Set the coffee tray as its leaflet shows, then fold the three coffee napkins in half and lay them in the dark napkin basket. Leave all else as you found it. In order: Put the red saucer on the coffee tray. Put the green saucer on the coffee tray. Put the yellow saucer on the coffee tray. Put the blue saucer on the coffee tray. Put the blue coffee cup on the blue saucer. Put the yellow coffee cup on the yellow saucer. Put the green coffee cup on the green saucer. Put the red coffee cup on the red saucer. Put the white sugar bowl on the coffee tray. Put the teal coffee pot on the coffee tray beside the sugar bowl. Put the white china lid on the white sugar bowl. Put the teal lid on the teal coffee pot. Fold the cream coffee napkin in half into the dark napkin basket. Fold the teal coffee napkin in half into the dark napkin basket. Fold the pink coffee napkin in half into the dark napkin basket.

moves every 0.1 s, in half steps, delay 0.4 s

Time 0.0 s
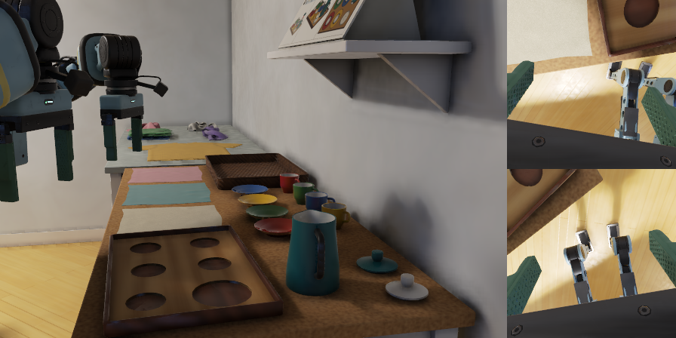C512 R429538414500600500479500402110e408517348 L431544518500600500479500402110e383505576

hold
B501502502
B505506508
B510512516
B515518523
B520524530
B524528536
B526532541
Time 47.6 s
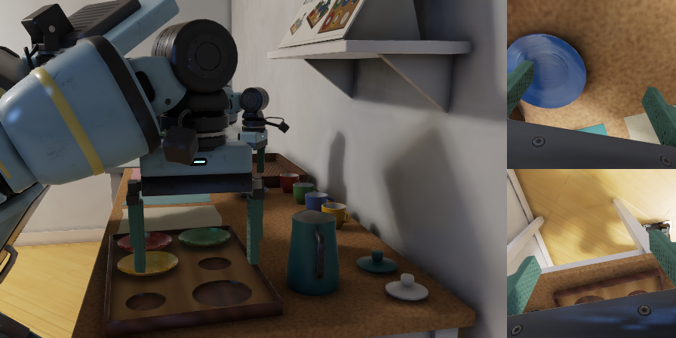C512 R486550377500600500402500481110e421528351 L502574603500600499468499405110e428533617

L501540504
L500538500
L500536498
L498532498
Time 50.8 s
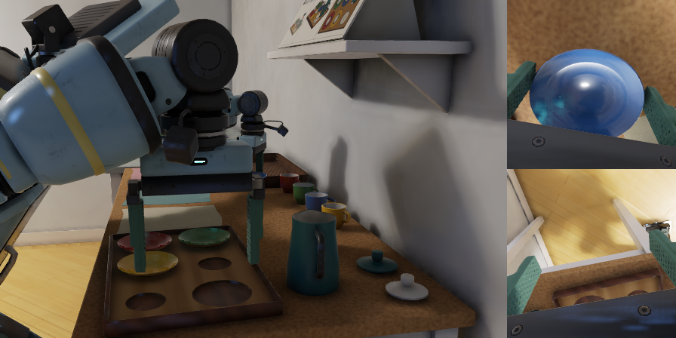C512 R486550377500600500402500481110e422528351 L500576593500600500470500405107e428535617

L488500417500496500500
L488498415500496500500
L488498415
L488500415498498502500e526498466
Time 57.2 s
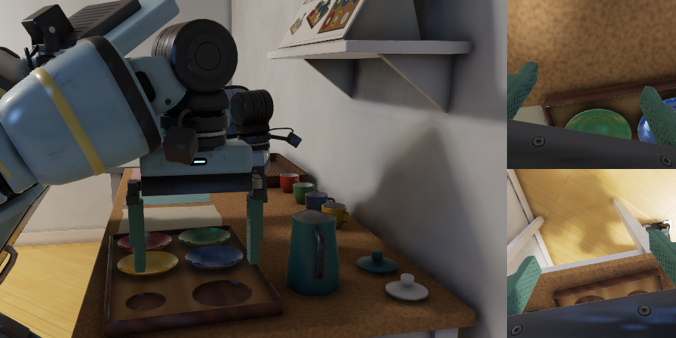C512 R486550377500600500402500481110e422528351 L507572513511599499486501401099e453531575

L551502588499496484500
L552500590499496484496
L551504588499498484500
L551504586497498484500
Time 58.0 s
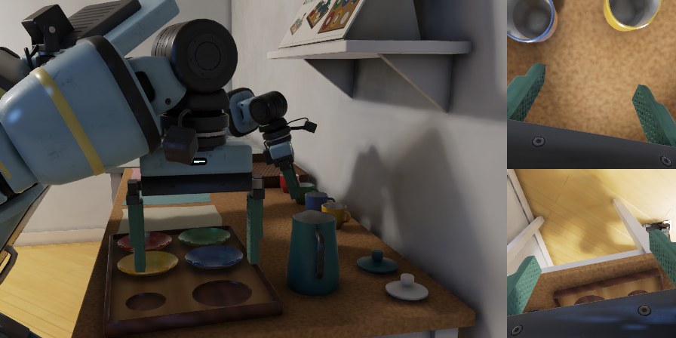C512 R486550377500600500402500481110e422528351 L530573551534594497491500400089e446534594

L520532506
L515530501502500500497e506506487
L515528501e507504484
L514526499e507508484
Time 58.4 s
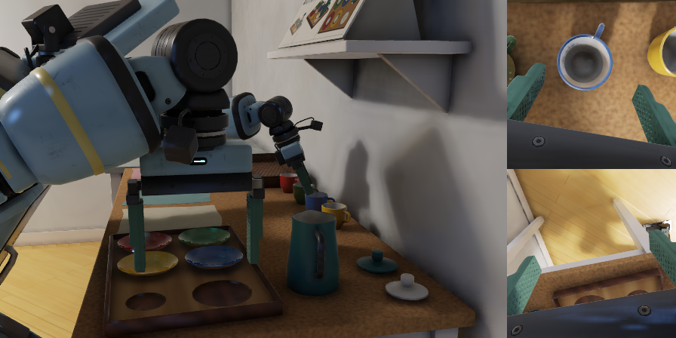C512 R486550377500600500402500481110e422528351 L539576565542591497493500400089e445537595

L512526500
L510522500
L504514501
hold
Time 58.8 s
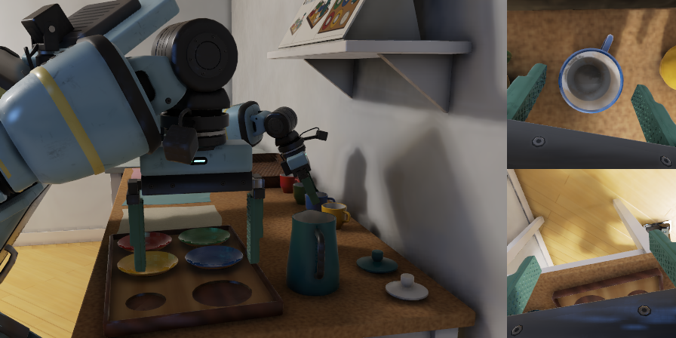C512 R486550377500600500402500481110e422528351 L542582565542591497493500400087e447539592

hold
hold
L502500500500500500496
hold
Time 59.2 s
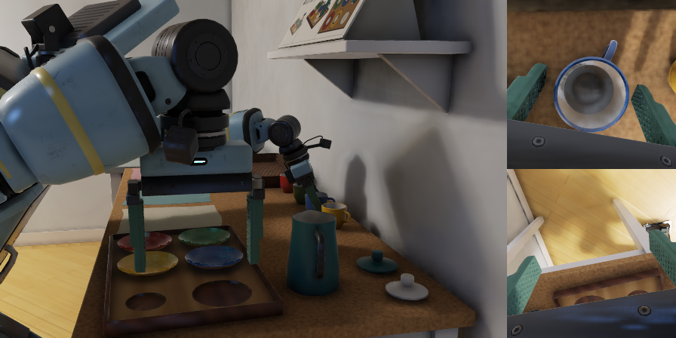C512 R486550377500600500402500481110e422528351 L544586565542591497493500400087e448540590

L500498498500500500496
L500498500500500500496
hold
L500500500500500500496
hold
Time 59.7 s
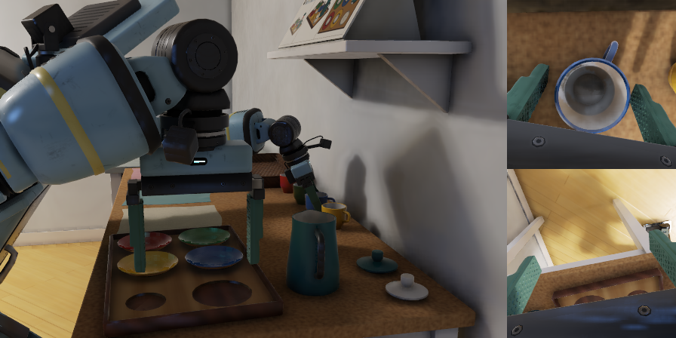C512 R486550377500600500402500481110e422528351 L544586565542591497493500400082e448540590

L500500500500500500496
hold
L500500500500500500496
hold
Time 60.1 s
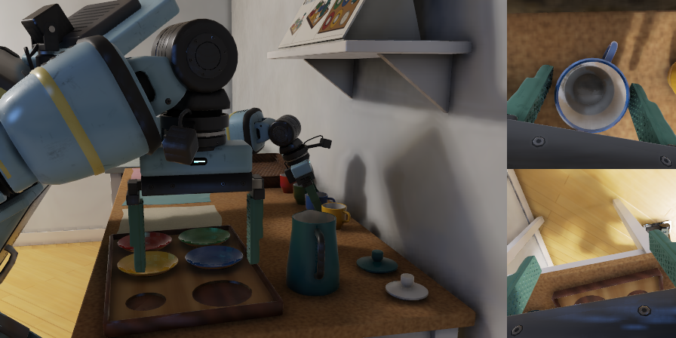C512 R486550377500600500402500481110e422528351 L544586565542591497493500400075e448540590

L500500500500500500496
hold
L500500500500500500496
hold
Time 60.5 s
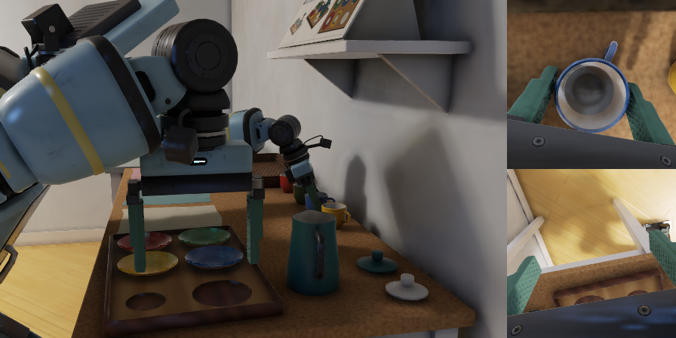C512 R486550377500600500402500481110e422528351 L544586565542591497493500400067e448540590

L500502500500500500496
hold
L500502500500500500496
L500502500500500500505
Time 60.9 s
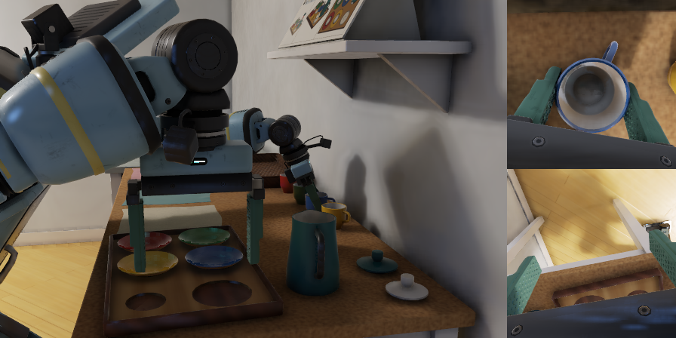C512 R486550377500600500402500481110e422528351 L544586565542591497493501400059e448540590

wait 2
L500484500
L502466500
L502450500
L497444496
L489440486500504500500
L480446471500510500500
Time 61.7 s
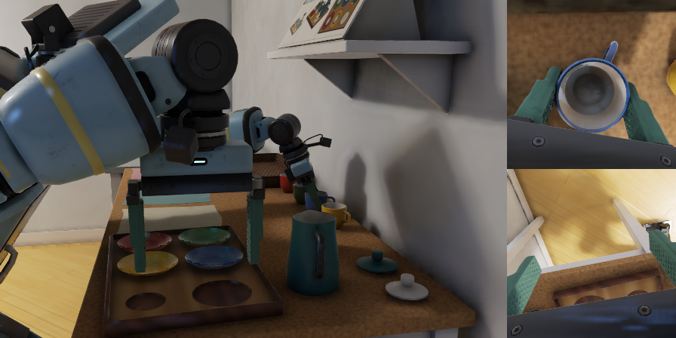C512 R486550377500600500402500481110e422528351 L544583565542591497493500400059e448539590

L466464448500518500500e493484516
L453484425498524500500e491496518
L447494416498526500500e491504516
L445494417500526500500e496502509
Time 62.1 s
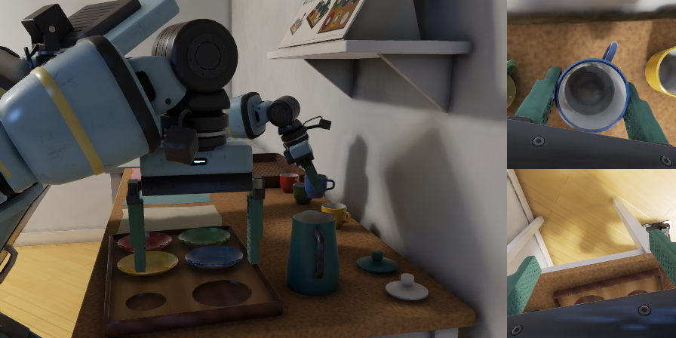C512 R486550377500600500402500481110e422528351 L542571562542591496489501401059e448534591

L443496417500528502500e497500505
L443498417500528502500
L445500417498528500500
L447498416498528500500
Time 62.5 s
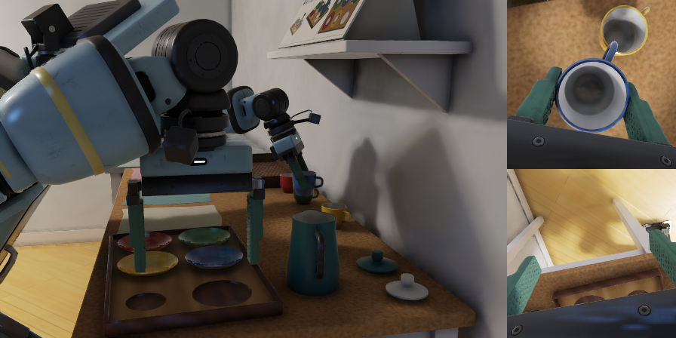C512 R486550377500600500402500481110e422528351 L531568545541590488471501404059e446533594

L448496418500528500500
L448496418500528500500
L447496416500526500500
L445496415500526502500e513496471
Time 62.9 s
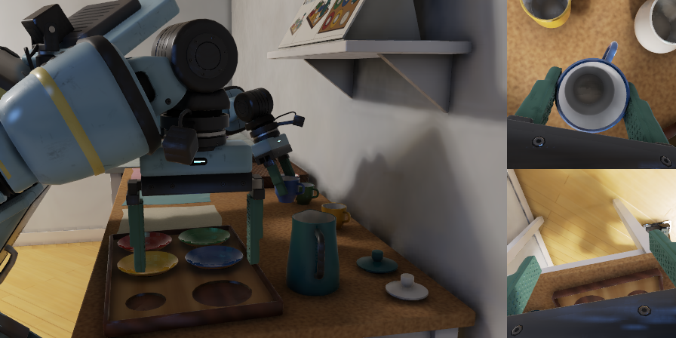C512 R486550377500600500402500481110e422528351 L519568527537591480452500412059e447534593

L445498417500528502500e514494467
L446500419500528500500e514500465
L445500417498528500500e513502463
L447498416498528500500
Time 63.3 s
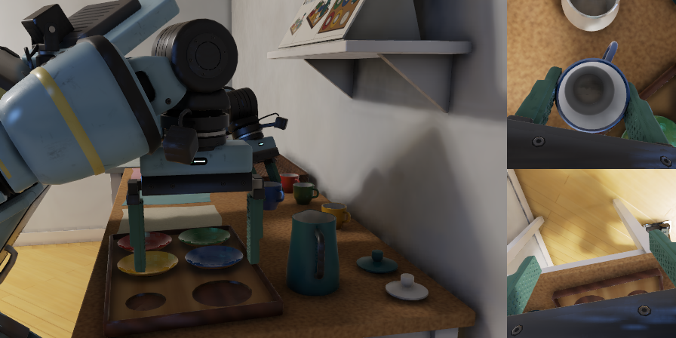C512 R486550377500600500402500481110e422528351 L509567512533591474437501422059e448535589

L447496416500528500500
L446496419500526500500
L449504424500524500500
L455512435500522500500
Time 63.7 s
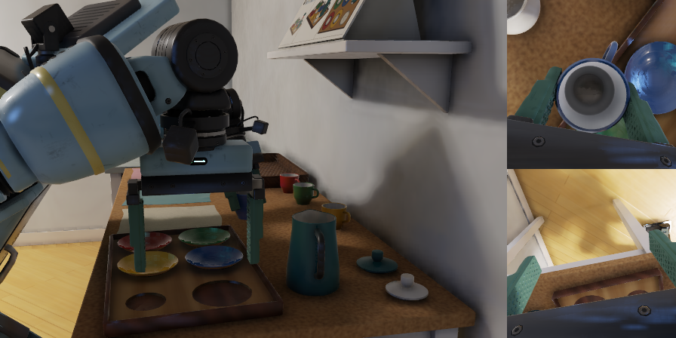C512 R486550377500600500402500481110e422528351 L496567491526591466420500439059e452534579

L469526457500514500500
L484534481498506500500
L495538495498502500500e499516504
L500534500
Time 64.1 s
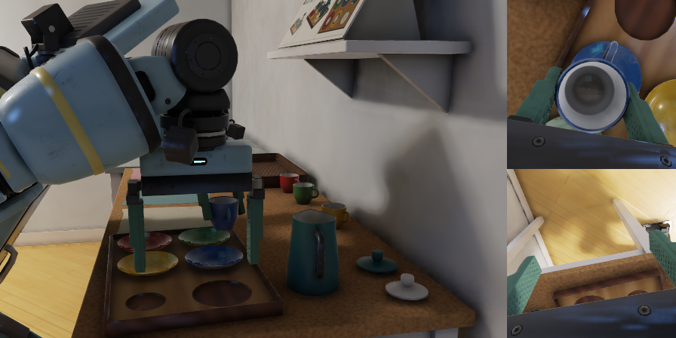C512 R486550377500600500402500481110e421528351 L485568475519591463411500455059e455535568

L500528500
L498526500
L500516502
L500506502
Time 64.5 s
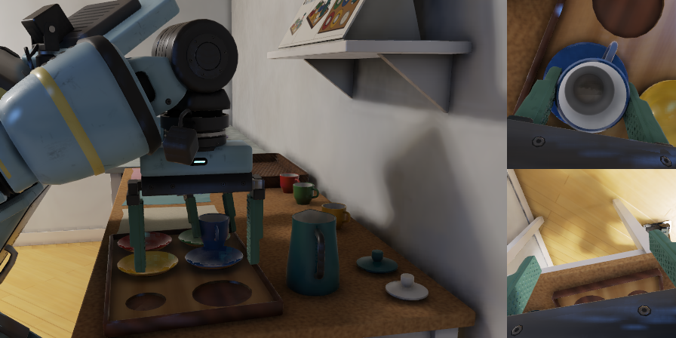C512 R486550377500600500402500481110e422528351 L483575472518590461409500458059e455539567

hold
hold
L500504500
L500508500
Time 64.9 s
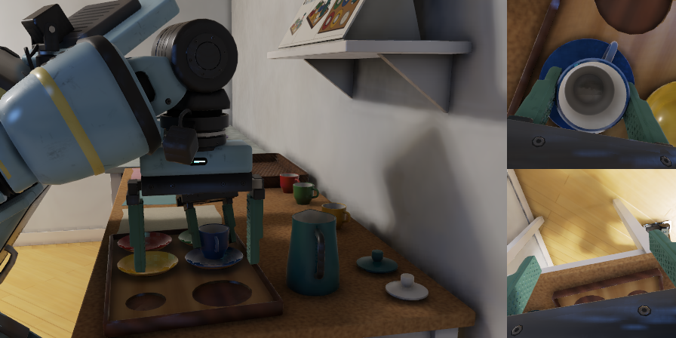C512 R486550377500600500402500481110e422528351 L483579472518590461409500458059e455541568

L500510500
L500510500
L500512500
L500510500
hold
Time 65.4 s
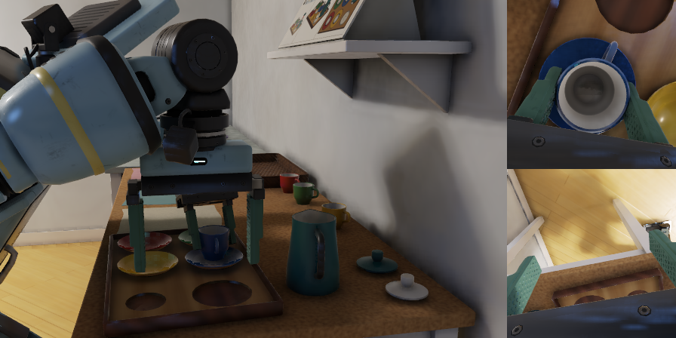C512 R486550377500600500402500481110e422528351 L483580472518591461409500458059e454542568

hold
L500502500500500500527
hold
hold
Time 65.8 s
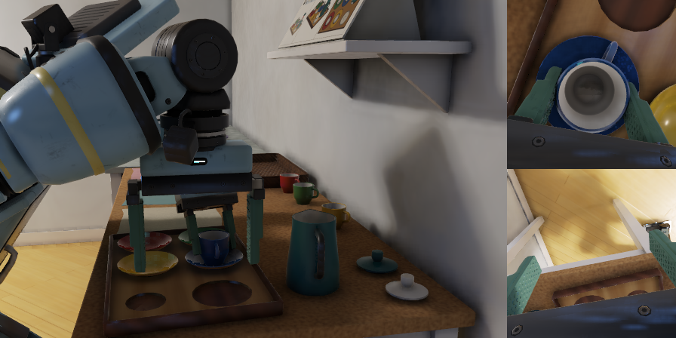C512 R486550377500600500402500481110e422528351 L483582472518591461409500458059e454543568

hold
hold
hold
L497484507
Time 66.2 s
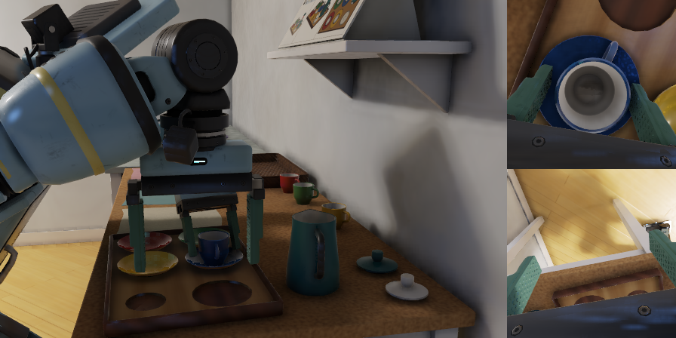C512 R486550377500600500402500481110e422528351 L483583472518591462409500458086e454543568

L492468514
L491456518
L492452520
L501454528500498500500
L514462540500494500500
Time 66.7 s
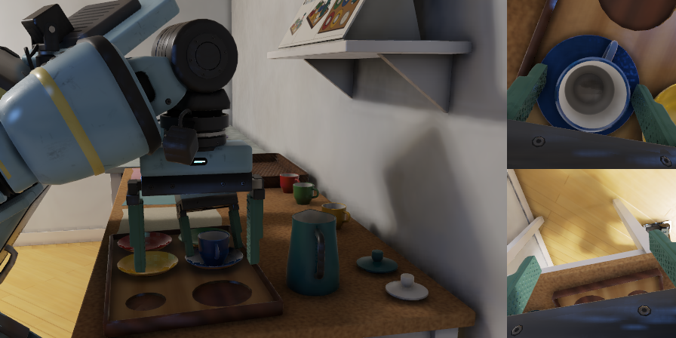C512 R486550377500600500402500481110e422528351 L483580473518590461409500457086e454542569

L539480554500486500500
L561498564500480500500e489492541
L574504567500476498500
L576502569500476498500
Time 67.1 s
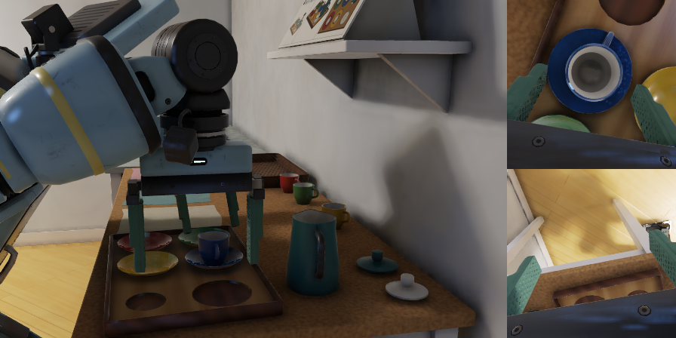C512 R486550377500600500402500481110e422528351 L482571479519590462410500457086e454537574

L574504569498476498500
L575506571498476498500
L573506574500476498500
L571504572500478498500e492496520
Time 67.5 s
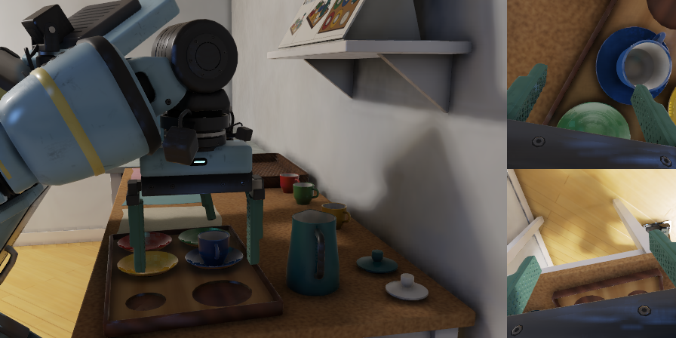C512 R486550377500600500402500481110e422528351 L495569493525590465418501443086e451536582

L573504572500478498500e494494513
L575504571500476498500e497494507
L574504569498476498500
L576504567498476498500
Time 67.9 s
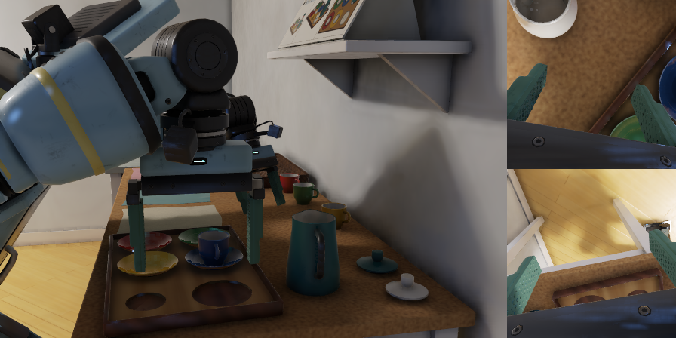C512 R486550377500600500402500481110e422528351 L509570506531590468428500431086e450537586

L574506569500476498500
L572508568500476498500
L566510559500480498500
L559516544500484498500
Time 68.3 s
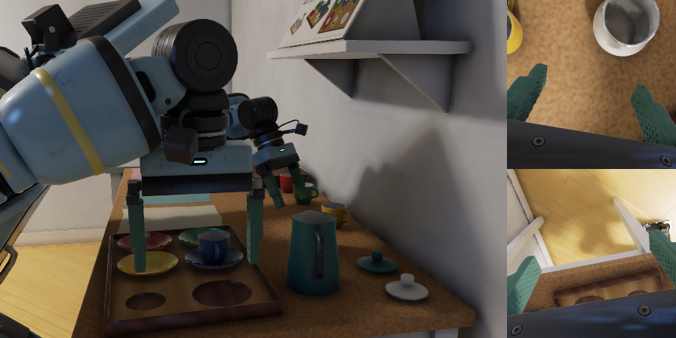C512 R486550377500600500402500481110e422528351 L525571522537589473440500420086e449536588

L543524520500490498500
L527530503
L517530495502498500500
L515526493
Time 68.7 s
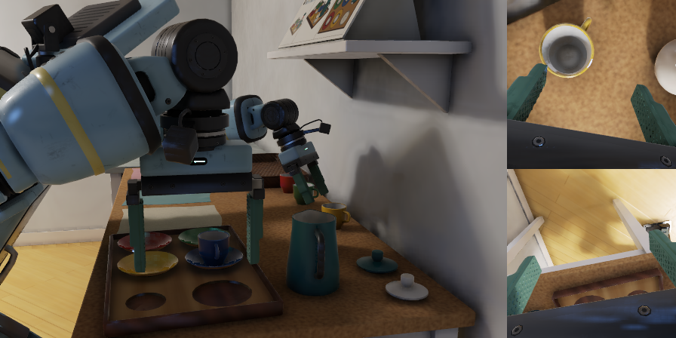C512 R486550377500600500402500481110e422528351 L542573537542589479456500410086e452537581

L513526493
L513528495
L513526493500500498500
L511522494
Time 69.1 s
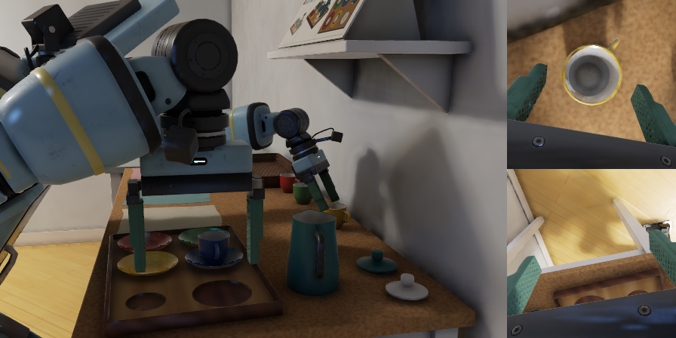C512 R486550377500600500402500481110e422528351 L548580538542589481459500409086e453539575

L507512497
hold
hold
hold
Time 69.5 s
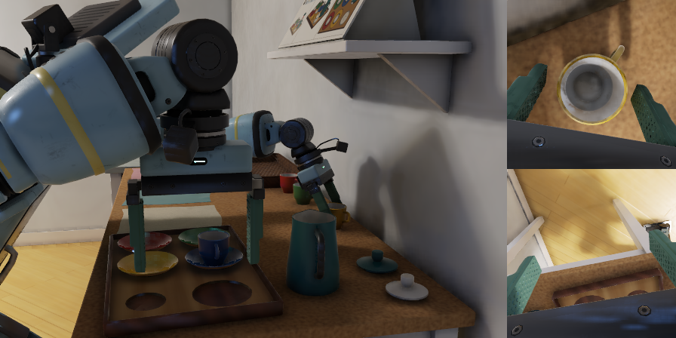C512 R486550377500600500402500481110e422528351 L551585537543588481459500409086e454541571

L500500500500500500496
hold
L500500500500500500496
L500500500500500500496
L500500500500500500496
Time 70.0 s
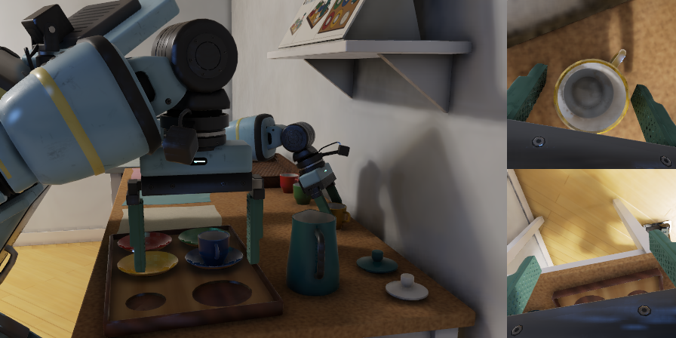C512 R486550377500600500402500481110e422528351 L552586537543588481459500409086e454541570

L500500500500500500496
L500500500500500500496
L500500500500500500496
L500500500500500500496
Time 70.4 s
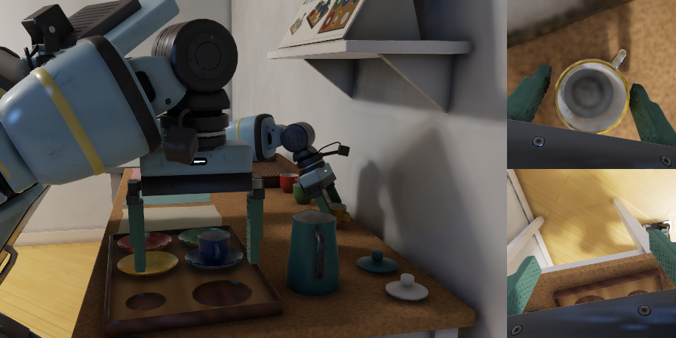C512 R486550377500600500402500481110e422528351 L552586537543588481459500409076e454541570

L500500500500500500496
L500500500500500500496
L500500500500500500496
L500500500500500500496
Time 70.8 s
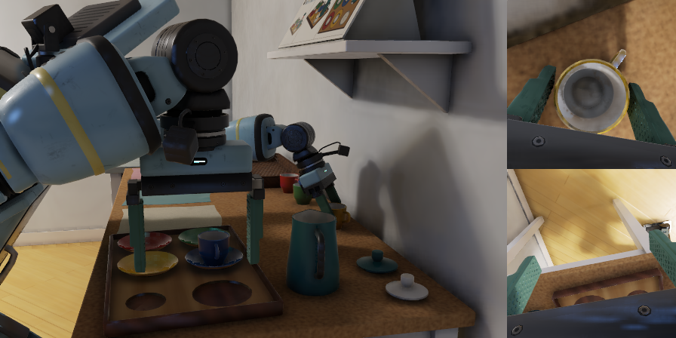C512 R486550377500600500402500481110e422528351 L552586537543588481459500409068e454541570

L500500500500500500496
L500500500500500500496
L500500500500500500496
hold
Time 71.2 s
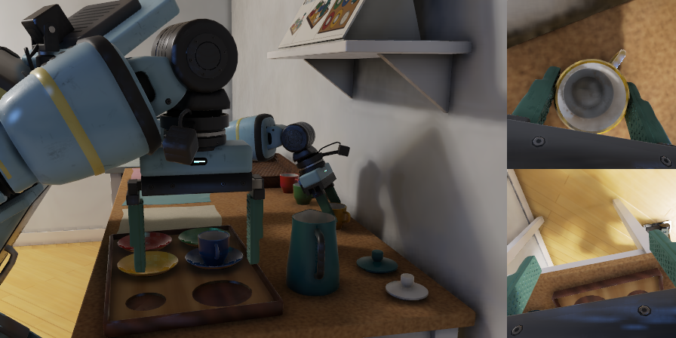C512 R486550377500600500402500481110e422528351 L552586537543588481459500409060e454541570

L500500500500500500496
L500500500500500500505
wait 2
L500484500
L498468500
L500452498
L499448496e504466497
L490444490
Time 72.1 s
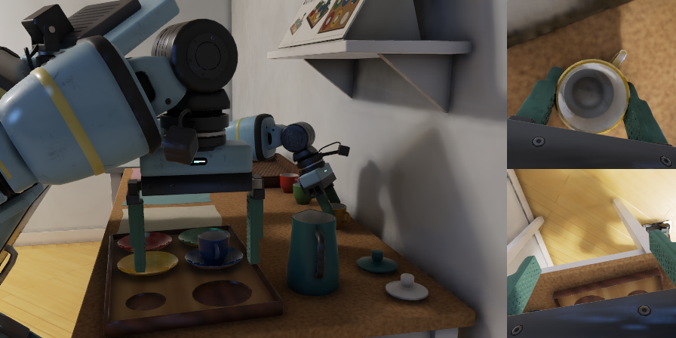C512 R486550377500600500402500481110e422528351 L552586537543588481459500409058e454541570

L474446483500504500500
L453464468500506500500
L437482457500508500500
L429494450500510502500
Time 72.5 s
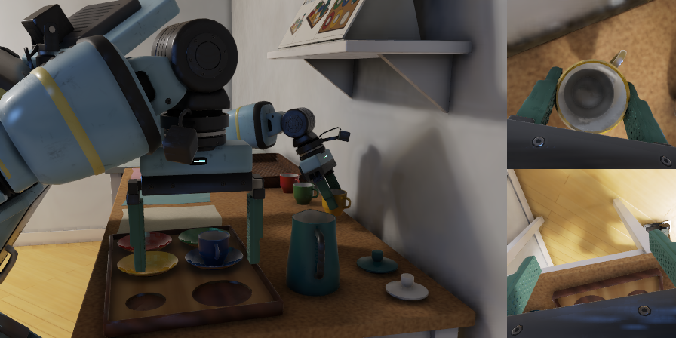C512 R486550377500600500402500481110e422528351 L551574536543588481459500409058e454534571

L427498447498512502500e487502537
L426498445498512502500
L424498445500512502500
L424498443500512500500
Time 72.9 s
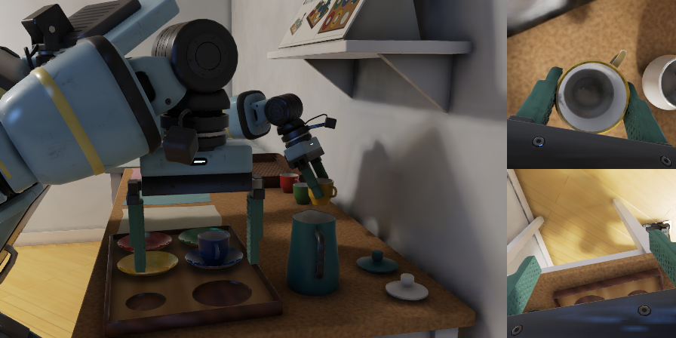C512 R486550377500600500402500481110e422528351 L538569528542588479454501411058e452535581

L424496443498510500500
L424496445498510502500
L422496444500512502500e500496500
L424498441500512500500e502492498
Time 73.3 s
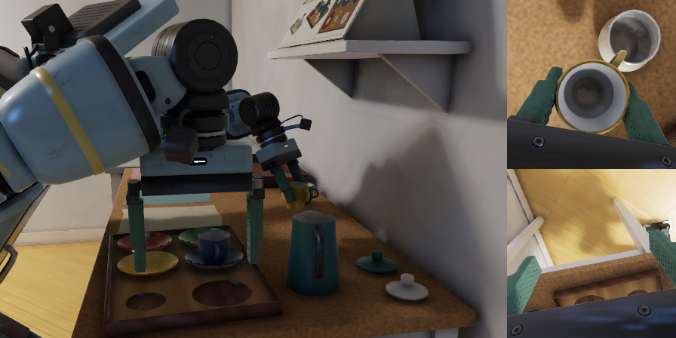C512 R486550377500600500402500481110e421528351 L524569517540588476447501415058e450535585

L424498443500510500500
L424500443500510502500
L424500443500512502500
L426500443500512500500
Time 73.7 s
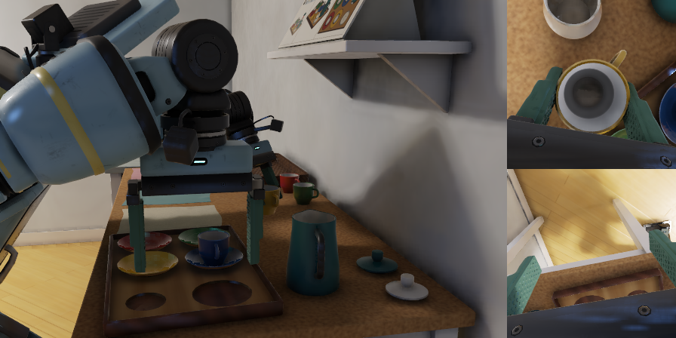C512 R486550377500600500402500481110e422528351 L506568504538588472440500420058e450535586

L428496443500510500500
L426496445500510500500e510492468
L426496445498512500500e510490466
L426498445500512500500
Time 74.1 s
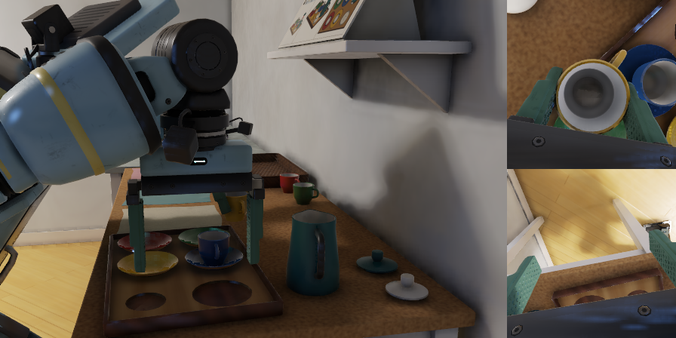C512 R486550377500600500402500481110e422528351 L491568493536588470435500424058e451535583

L426498445500510502500
L426498445500510502500
L429500446500510500500
L436510451500510500500
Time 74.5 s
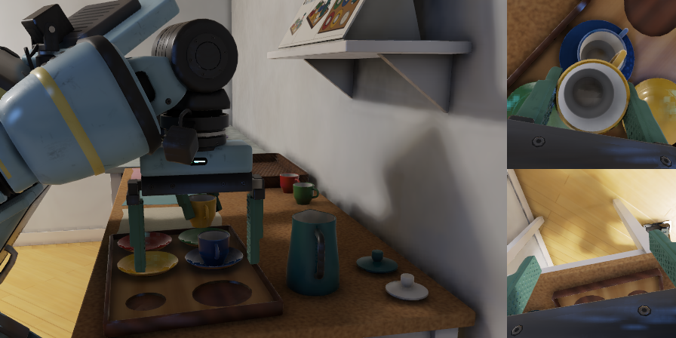C512 R486550377500600500402500481110e422528351 L473567479533588466428500431058e454533573

L447520459498508500500
L467530476498506500500e502510477
L484534491
L496532499
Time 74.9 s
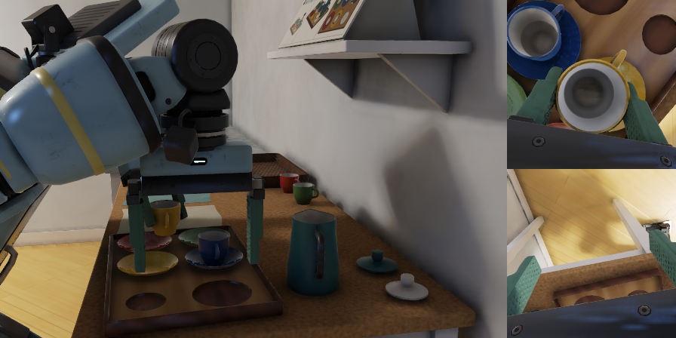C512 R486550377500600500402500481110e422528351 L460567469531588465424501435058e455533565

L498530500
L500528500
L500524500
L500514500
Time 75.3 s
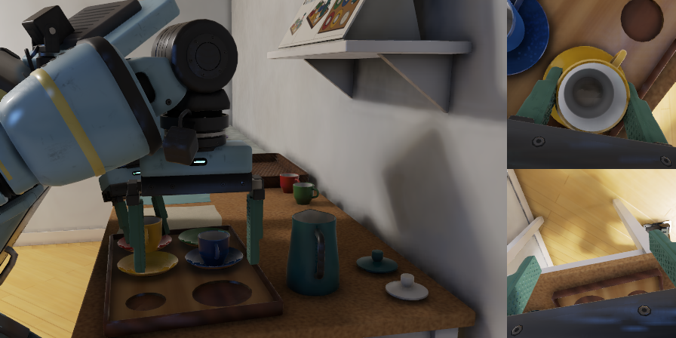C512 R486550377500600500402500481110e422529351 L453574464529588463422500438058e456536559

hold
hold
L500504502
L500508502
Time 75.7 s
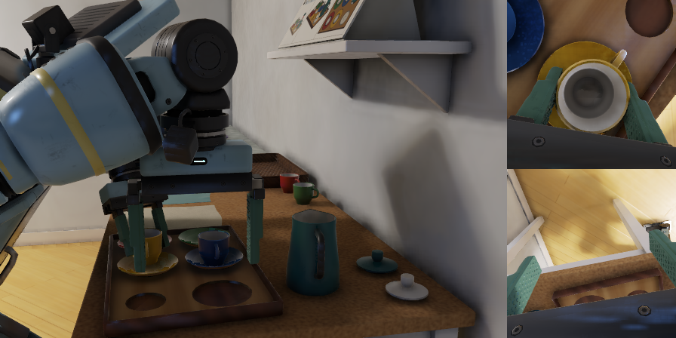C512 R486550377500600500402500481110e422529351 L453579464529588463422500438058e456539559

L500510500
L500510500
L500510502
L500510502
hold
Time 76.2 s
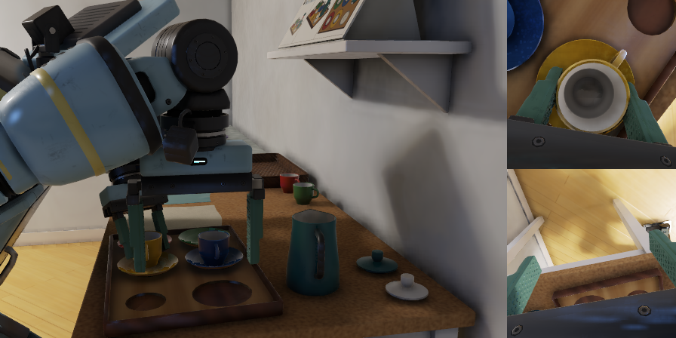C512 R486550377500600500402500481110e422529351 L453581465529588463422500438058e456540559

hold
L500502500502500500528
hold
hold
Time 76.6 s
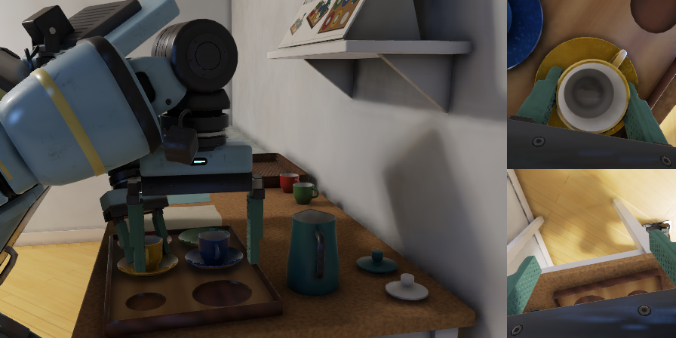C512 R486550377500600500402500481110e422529351 L453583465529588463421500438058e456541560

hold
hold
hold
L497484507
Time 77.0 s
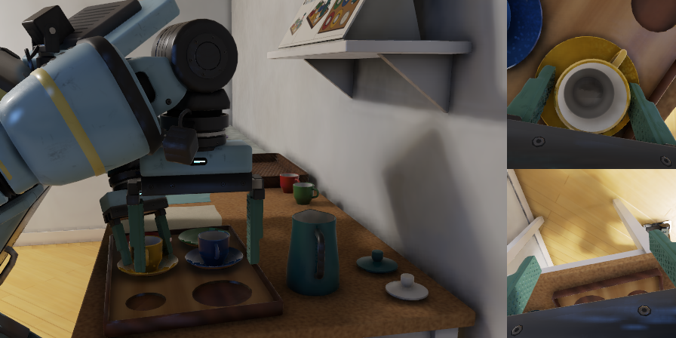C512 R486550377500600500402500481110e422529351 L453583465529588464422501438085e456541559

L492468514
L487458517
L485454519
L492456530500498500500e497470525
L505462546500494500500e494474544
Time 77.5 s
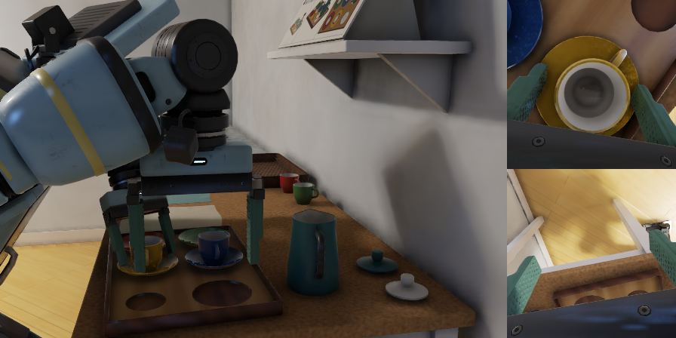C512 R486550377500600500402500481110e422529351 L453581466529588463422500438086e456539561

L530478561500490502500e491488561
L551496576500488502500
L561502582500488502500
L559502584500486502500
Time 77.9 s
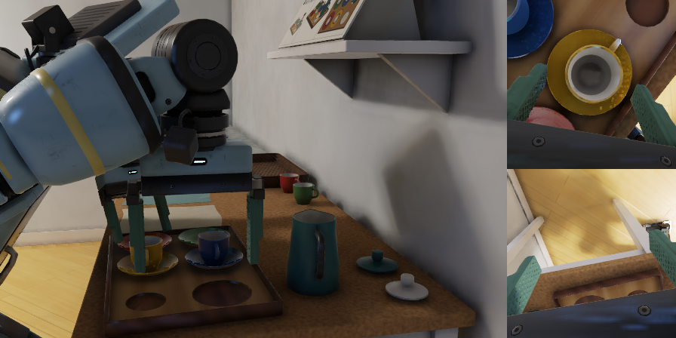C512 R486549377500600500402500481110e421528351 L451571471530588464422501437086e455534566

L557504585500484500500
L557504585502486500500
L559504584502486502500
L559504584500486502500e463500562
